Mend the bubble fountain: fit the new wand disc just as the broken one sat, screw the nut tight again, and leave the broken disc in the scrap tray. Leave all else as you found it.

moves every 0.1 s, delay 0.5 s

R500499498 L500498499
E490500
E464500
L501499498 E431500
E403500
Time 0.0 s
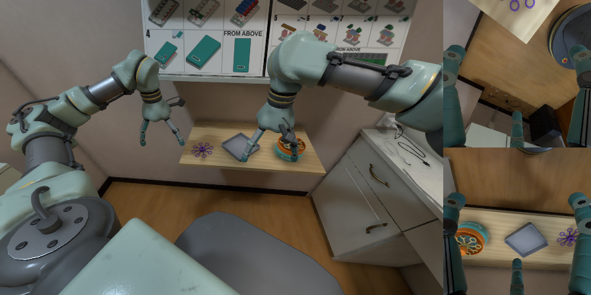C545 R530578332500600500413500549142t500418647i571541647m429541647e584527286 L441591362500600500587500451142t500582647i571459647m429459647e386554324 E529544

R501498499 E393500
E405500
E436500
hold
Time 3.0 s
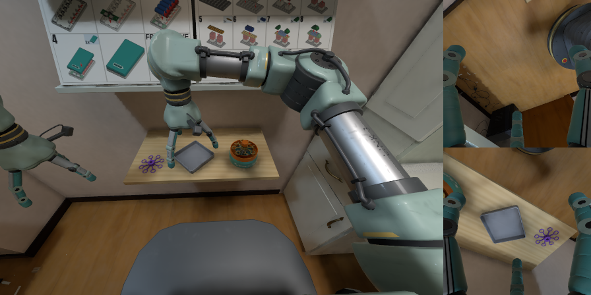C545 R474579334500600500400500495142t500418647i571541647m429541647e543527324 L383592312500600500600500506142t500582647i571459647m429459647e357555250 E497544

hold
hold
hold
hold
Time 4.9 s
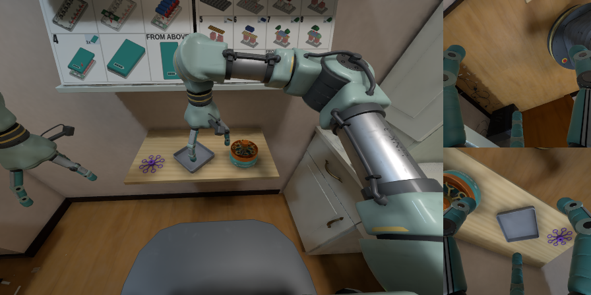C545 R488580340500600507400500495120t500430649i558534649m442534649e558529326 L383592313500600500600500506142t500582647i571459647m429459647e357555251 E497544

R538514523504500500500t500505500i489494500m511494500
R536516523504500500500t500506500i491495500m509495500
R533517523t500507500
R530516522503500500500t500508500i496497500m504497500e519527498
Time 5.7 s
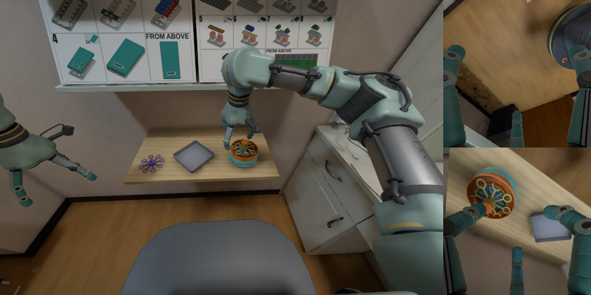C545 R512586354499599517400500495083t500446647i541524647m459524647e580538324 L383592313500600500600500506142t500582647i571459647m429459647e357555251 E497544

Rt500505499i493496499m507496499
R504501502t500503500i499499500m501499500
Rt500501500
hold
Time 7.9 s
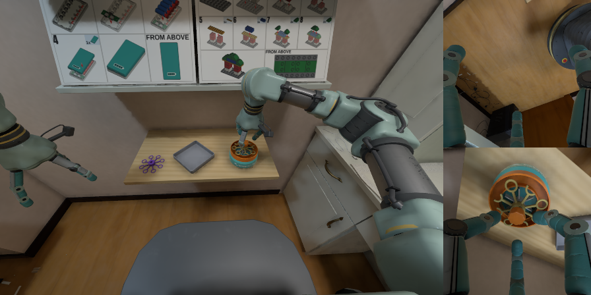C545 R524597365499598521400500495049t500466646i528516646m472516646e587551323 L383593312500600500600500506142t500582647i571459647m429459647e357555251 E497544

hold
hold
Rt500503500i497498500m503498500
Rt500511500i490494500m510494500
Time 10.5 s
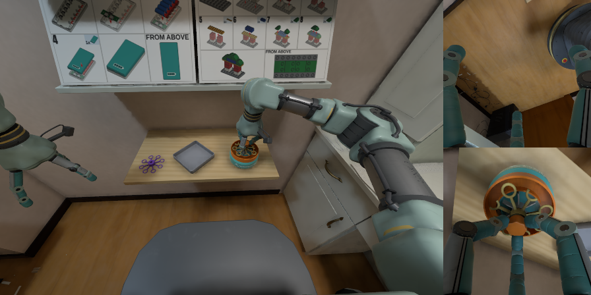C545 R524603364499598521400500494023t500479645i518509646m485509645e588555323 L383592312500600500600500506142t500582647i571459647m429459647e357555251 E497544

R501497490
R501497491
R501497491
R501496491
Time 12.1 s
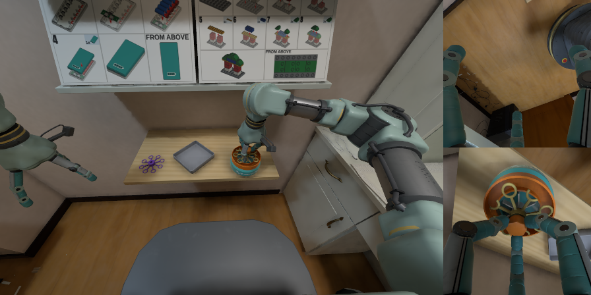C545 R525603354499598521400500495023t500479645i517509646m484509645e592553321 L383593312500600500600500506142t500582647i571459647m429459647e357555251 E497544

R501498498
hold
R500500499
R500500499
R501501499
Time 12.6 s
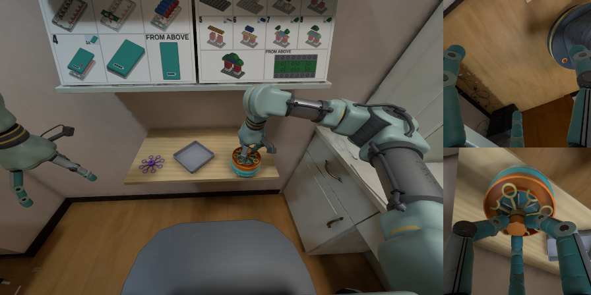C545 R525603353499598521400500495023t500479645i517510646m484509645e592553321 L383593312500600500600500506142t500582647i571459647m429459647e357555251 E497544

R501501499
Ri477487486
hold
hold
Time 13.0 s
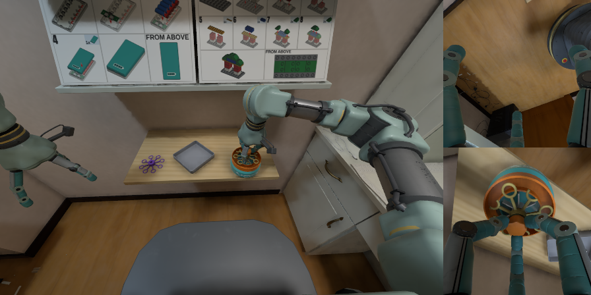C545 R525603353499598521400500495023t500479645i517510646m484509645e593553321 L383593312500600500600500506142t500582647i571459647m429459647e357555251 E497544

R502500498
R502503498t500514493i483489490m516489490
Rt500505498i494496497m506496497
Rt500499500i501500500m499500500
Rt500498500i502501500m499501500
Rt500497500i503501500m499501500
R501501498t500496500i504502500m498501499
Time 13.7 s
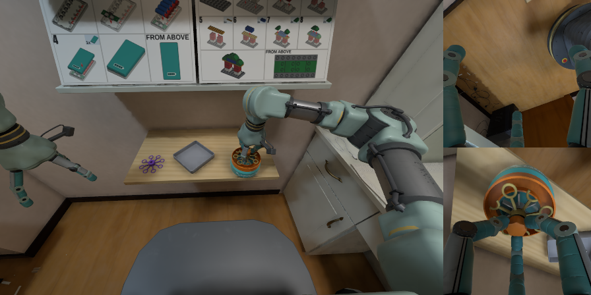C545 R525604354499598521400500494023t500479645i517510645m484509645e592554321 L383593312500600500600500506142t500582647i571459647m429459647e357555251 E497544

Rt500495501i506503501m496503500
Rm495504501
Rt500497501i504502501
hold
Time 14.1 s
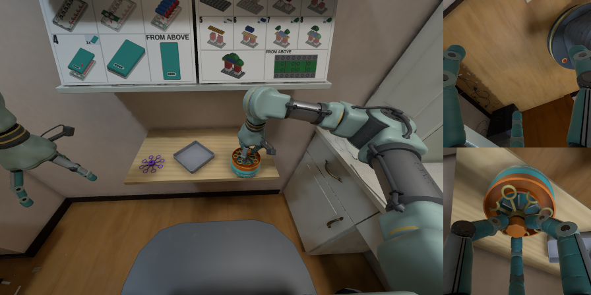C545 R525604354499598521400500494028t500477645i518511645m480510646e593554321 L383593312500600500600500506142t500582647i571459647m429459647e357555251 E497544

Rm499500500
hold
hold
R501498499498500500500
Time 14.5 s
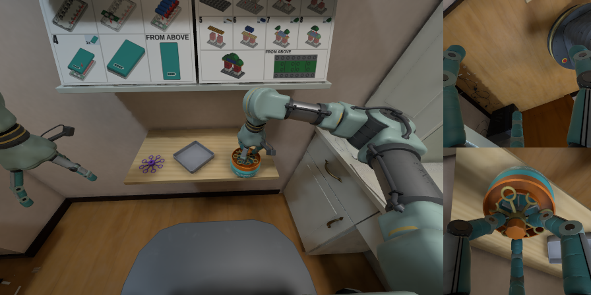C545 R525605353499598521400500495040t500472646i524514646m475514646e593554321 L383593313500600500600500506142t500582647i571459647m429459647e357555251 E497544

R501498499496500500500e496503502
R501498500493500500500
R501499501491500500500
R501499501489500500500
R501499501489500500500
R501499501489500500500
R500499500491500500500
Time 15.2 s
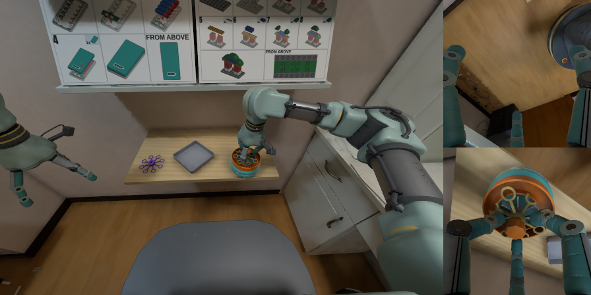C545 R525605353499598517400500495041t500472647i525514647m475514646e592554321 L383593312500600500600500506142t500582647i571459647m429459647e357556251 E497544

R500499500
hold
hold
hold
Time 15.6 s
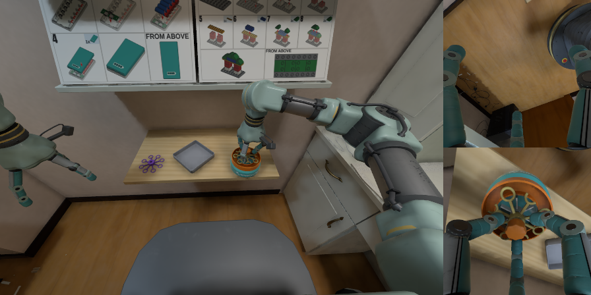C545 R525604354499600507400500495041t500472647i525514647m475514646e590553322 L383592312500600500600500506142t500582647i571459647m429459647e357555251 E497544

hold
R501498500499500499500i499500500m501500500
R501497500t500504500i497498500m503498500
Rt500512500i490494500m510495500
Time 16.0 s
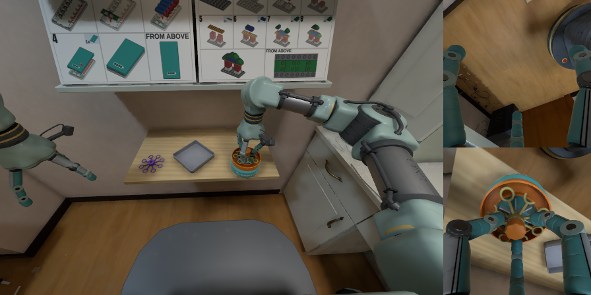C545 R525605354499600501400499495041t500472647i525514647m475514646e588553323 L383592312500600500600500506142t500582647i571459647m429459647e357555251 E497544

Rt500512500i490494500m510494500
Rt500503499i496498499m504498499
Rt500509494i489494493m511493493
R500499499t500518489i478487485m522487485
Rt500523487i473484481m528484481
Rt500523487i474484481m527484481
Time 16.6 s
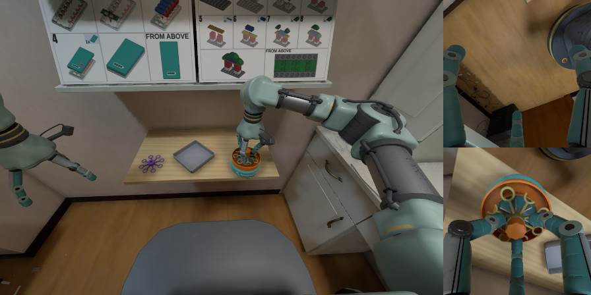C545 R525604354500600500400500495034t500475647i522513647m478513646e588552323 L383592312500600500600500506142t500582647i571459647m429459647e357555251 E497544

hold
hold
hold
R501497499500497500500
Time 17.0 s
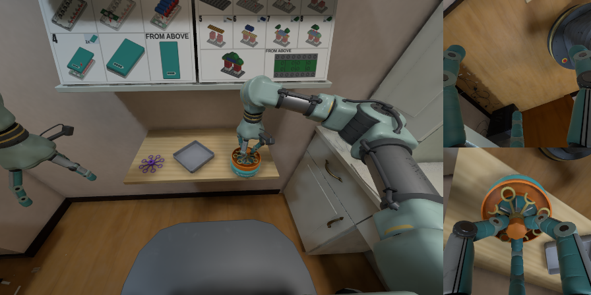C545 R525604354501600500400500495024t500479646i516510645m482510645e587552323 L383592313500600500600500506142t500582647i571459647m429459647e357555251 E497544

R501497499500494500500
R501497499500490500500
R501497499500487500500
R501497499500484501500
R500497499500483501500
R500497499500482500500
R501497499500481500500
R500497498500481500500
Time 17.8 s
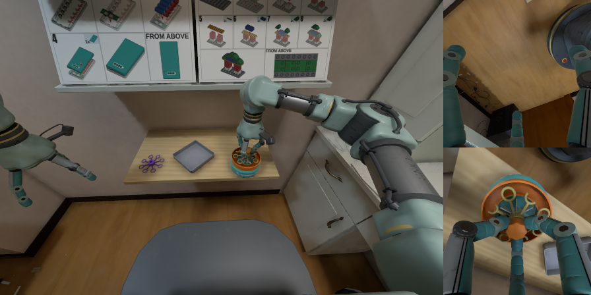C545 R525604354501600500400501490023t500480645i516510645m483510645e587552323 L383592312500600500600500506142t500582647i571459647m429459647e357555251 E497544

R501497498500482500500
R501497498500487500500i475483481m527484481
hold
hold
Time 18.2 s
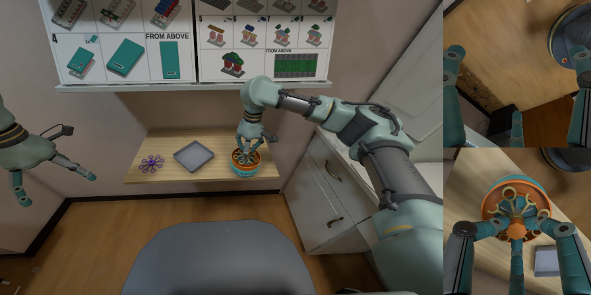C545 R525604354500600500404500473023t500480645i516510645m483510645e587554323 L383592312500600500600500506142t500582647i571459647m429459647e357555251 E497544

hold
hold
hold
Ri476482481
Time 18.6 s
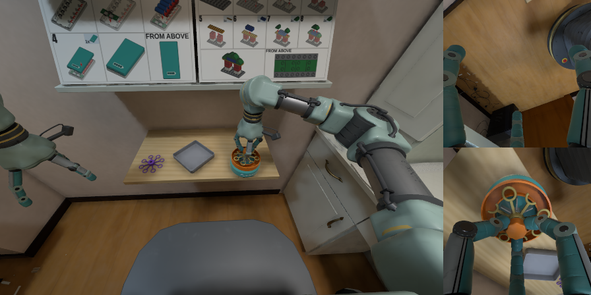C545 R525604354500600499410500456023t500480645i516510645m483510645e587555323 L383592312500600500600500506142t500582647i571459647m429459647e357555251 E497544

hold
R501496499
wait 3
R501497499
R501500499
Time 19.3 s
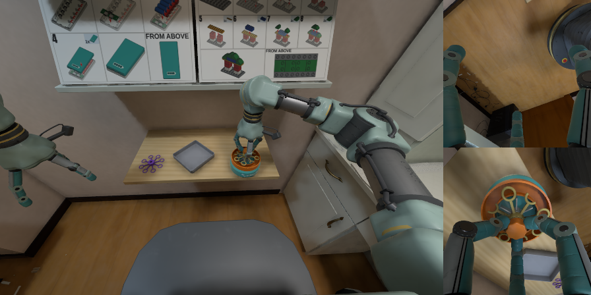C545 R525604354500600499411500454023t500480645i516509645m483510645e587556323 L383592312500600500600500506142t500582647i571459647m429459647e357555251 E497544

R501503499i475483481m526483481
R501505499
R501508499
R501510499
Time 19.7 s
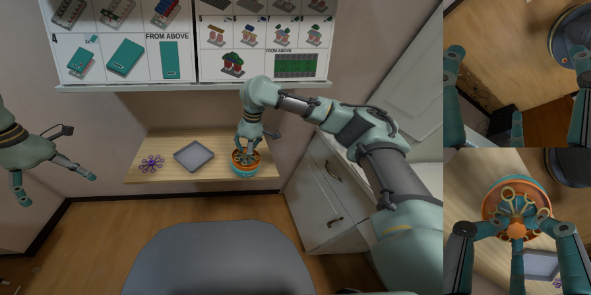C545 R525604354500600499411500453023t500480645i516509645m483510645e587555323 L383592312500600500600500506142t500582647i571459647m429459647e357555251 E497544

R501510499
R501509499
R501508499t500522489i475483482m525482482
R501507499
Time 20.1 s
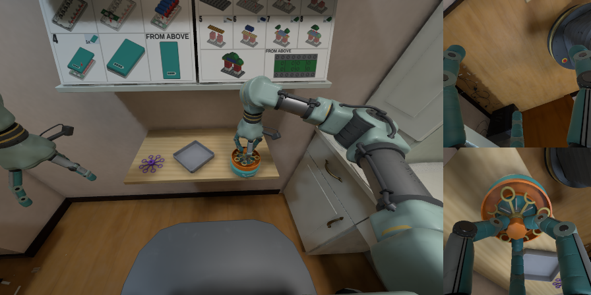C545 R525605354500600500411500453022t500480645i516509645m484510645e587556323 L383592312500600500600500506142t500582647i571459647m429459647e357555251 E497544

R501507499499499500500t500523488i473485482m526485482
R501507499499497500500
R501507499499494500500
R501507499500492500500
R501507499500490500500
R501508499500488500500
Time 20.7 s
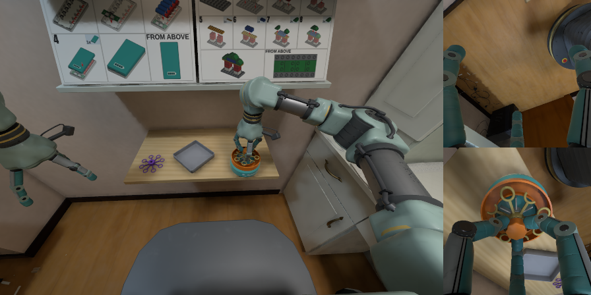C544 R524605354500600500411500454022t500479645i517509644m484510644e586556323 L383592314500600500600500505142t500582647i571459647m429459647e356555253 E497544

R501507499499487500500
R501507499499486500500
R501507499499485500500
R501507499499485500500
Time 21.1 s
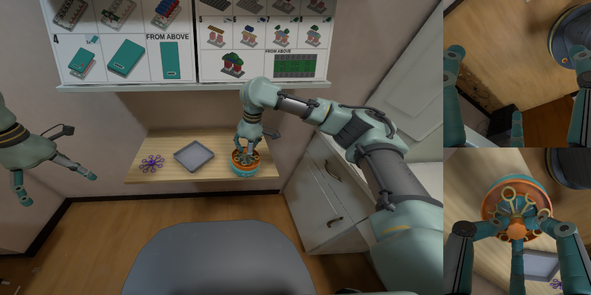C544 R524605354500600500413500451022t500480645i516509644m484510644e586557323 L383592314500600500600500505142t500582647i571459647m429459647e356555253 E497544

R501507499499486500500
R501507499499490500500
hold
hold
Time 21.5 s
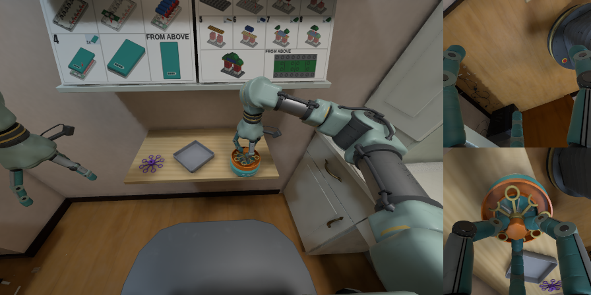C544 R524605354500600500420500440022t500480645i516509644m484510644e586558323 L383592314500600500600500505142t500582647i571459647m429459647e356555253 E497544

Ri474483481
hold
hold
R501507499500498500500
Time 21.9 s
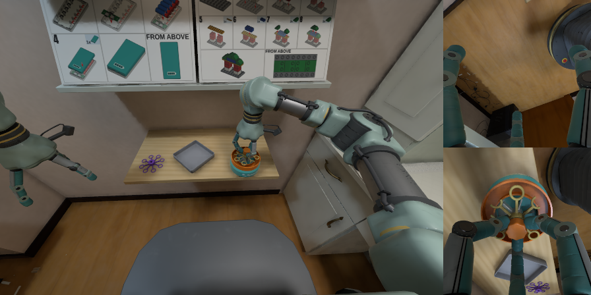C544 R524605354500600500430500429022t500480645i516509644m484510644e586559323 L383592314500600500600500505142t500582647i571459647m429459647e356555253 E497544

R501505499500493500500
R501504499499486500500
R501503499499477500500
R501503499499469500500
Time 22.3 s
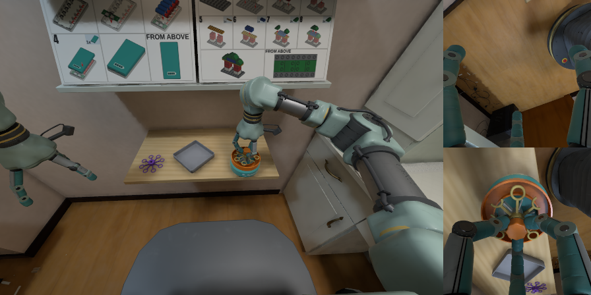C544 R524605354500600500431500428022t500480645i516509644m484510644e586559323 L383592314500600500600500505142t500582647i571459647m429459647e356555253 E497544

R501503499500461500500
R501503499500456500500
R501503499500450500500
R500503499499447500500
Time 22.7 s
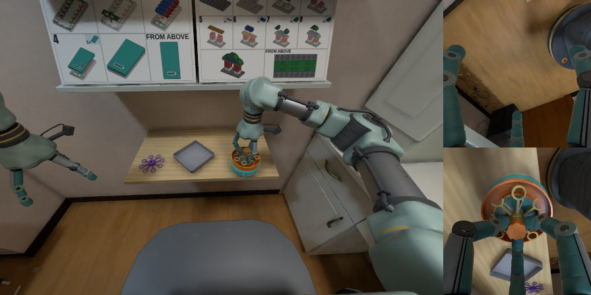C544 R524605354500600500435500424022t500480645i516509644m484510644e586559323 L383592314500600500600500505142t500582647i571459647m429459647e356555253 E497544

R500503499499444500500
R500503499499443500500
R500503499499443500500
R500503499500443500500
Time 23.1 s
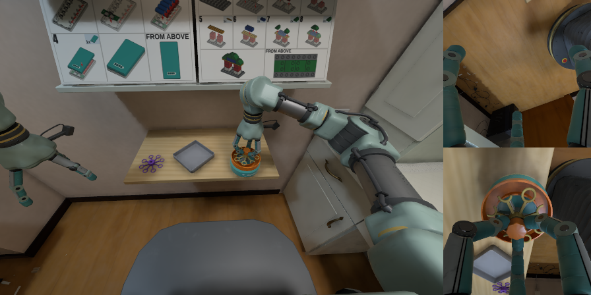C544 R524605354500600500465500406022t500480645i517509644m484510644e585562323 L383592313500600500600500505142t500582647i571459647m429459647e356555252 E497544

R500503499500443500500
R500503498500442500500i472483480m525482481
R500502499499442500500
R500503499499443500500
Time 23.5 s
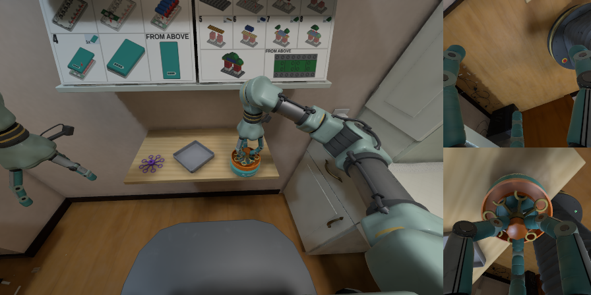C545 R524605355500600500522500402022t500480645i517509644m485511644e584566324 L383592313500600500600500506142t500582647i571459647m429459647e357555251 E497544

R500503499499446500500
R500503498499450500500
R500502498499454500500
R500503498499459500500
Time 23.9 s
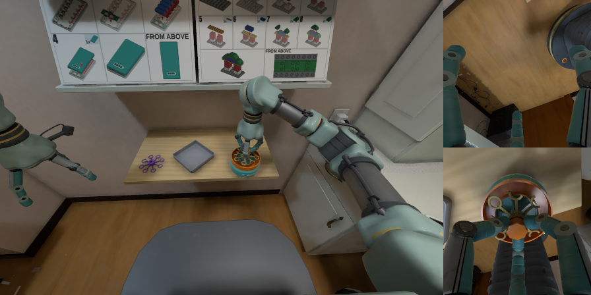C545 R524605355500600500573500431022t500480645i517509644m485511644e582571324 L383592313500600500600500506142t500582647i571459647m429459647e357555251 E497544

R500503498499466500500
R500503498500475500500
R500503498500484500500
hold
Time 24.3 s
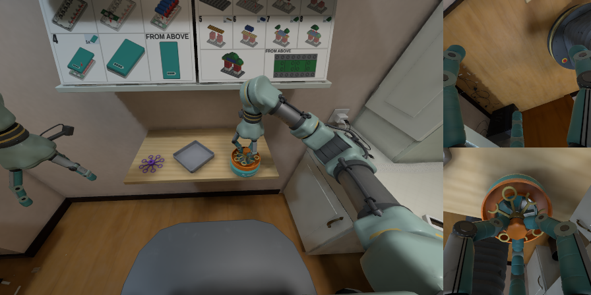C545 R524605354500600500598500482022t500480645i517509644m484511644e580574323 L383592313500600500600500506142t500582647i571459647m429459647e357555251 E497544

hold
hold
hold
R500502498t500520490i475485483m524484483
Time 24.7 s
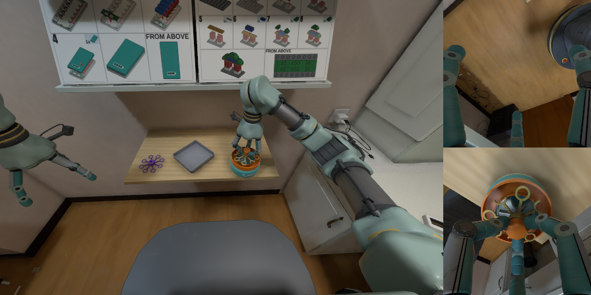C545 R525605354500600500598500520022t500480645i517509644m484511644e580576323 L383592313500600500600500506142t500582647i571459647m429459647e357555251 E497544

R500501498499500500500t500509496i488493494m511492494
R500499498t500499500i500500501m500500501e500496501
R500498498t500498500i501501500m499501500
Ri501500500
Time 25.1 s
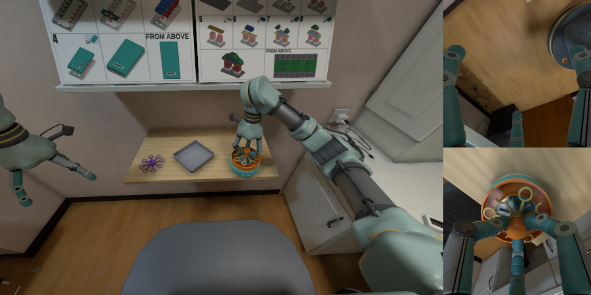C545 R525605354500600500596500527022t500480645i517509644m484511644e579576323 L383592313500600500600500506142t500582647i571459647m429459647e357555251 E497544

hold
hold
hold
Rt500500502i503501502m496500502
Rt500501502
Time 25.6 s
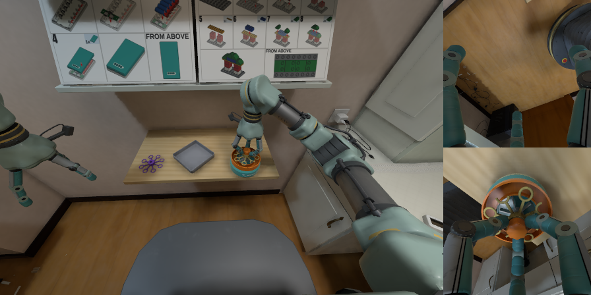C545 R524604354500600500596500527027t500478645i518511645m482512645e580575323 L383592313500600500600500506142t500582647i571459647m429459647e357555251 E497544

Ri502501501
Rt500504500
Rt500505500m499500500
Rt500503500
Rt500503498i495497498m505497498
Rt500506496i490494496m510494496
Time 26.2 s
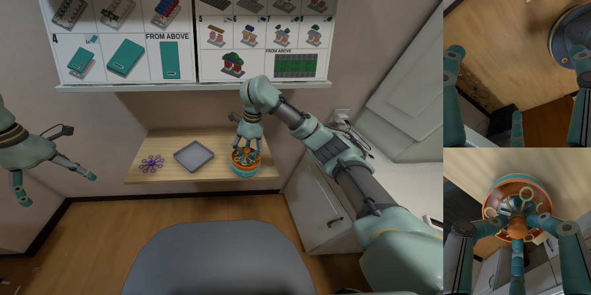C545 R524604354500600499596500527030t500478646i521512647m480512646e580575323 L383592312500600500600500506142t500582647i571459647m429459647e357555251 E497544

R502499500t500509495i487493494m514492494
Rm511494495
Rt500507497i491495496m509496496
R501498499i492496497m507497497
Ri491495496m508496496
Rt500509497i490495496m510495496
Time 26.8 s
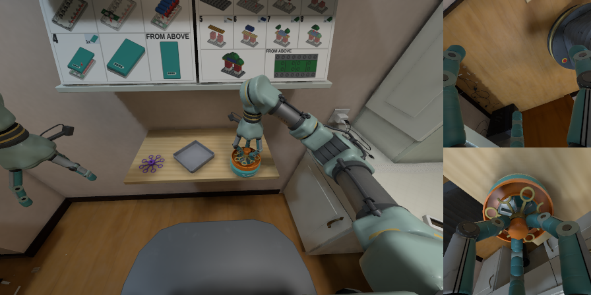C545 R524604354500600499596500527026t500481646i519511646m481511646e580575323 L383592313500600500600500506142t500582647i571459647m429459647e357555251 E497544

Rt500508497i491495496m508496496
Rt500506497i493497497m507497497
Rt500506497
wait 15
R501499499t500503499i496498499m503498499
Rt500499500i499500500m501500500
Rt500498500i501501500m499501500
Rt500497500i502501500m498502500
Rt500497500i503502500m497502500
Rt500497500i503502500m497502500
Rt500496500i502501500m498501500
Ri501501500
Rm499501500
Rt500499500i501501500
